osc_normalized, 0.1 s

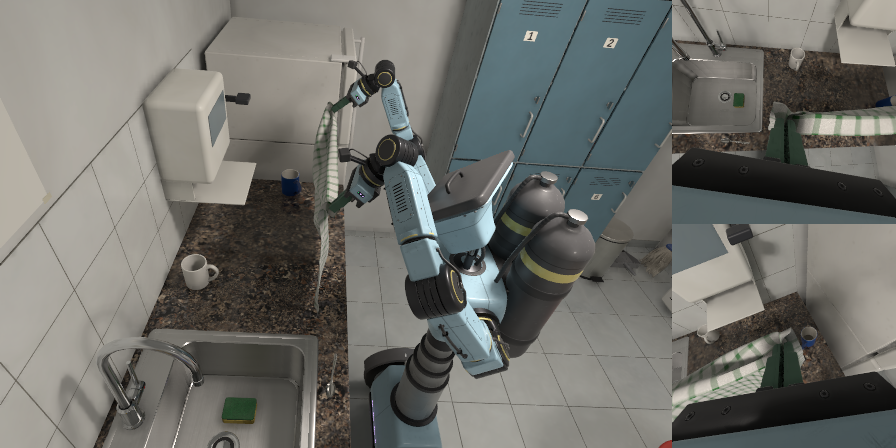R 405 -558 472, 72 -14 -68, -18 -98 1, 3. L 405 6 471, 57 -12 -81, -21 -98 0, 3. Camera 453 773 1064, -5 -76 -65, -100 0 8

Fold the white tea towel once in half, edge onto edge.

[0.000, 0.000, 0.000, 0.000, 0.000, 0.000, 0.91, 0.000, 0.000, 0.000, 0.000, 0.000, 0.000, 0.91]
